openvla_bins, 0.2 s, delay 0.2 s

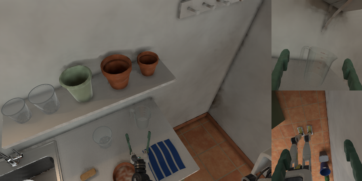R 864 -190 988, 12 74 66, 91 -35 24, 124. L 15 270 1065, -5 -83 56, 98 -13 -11, 124. Camera 1148, -5 -64 -77

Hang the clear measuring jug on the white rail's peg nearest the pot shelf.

128 128 128 128 128 128 255 130 135 140 114 124 135 255
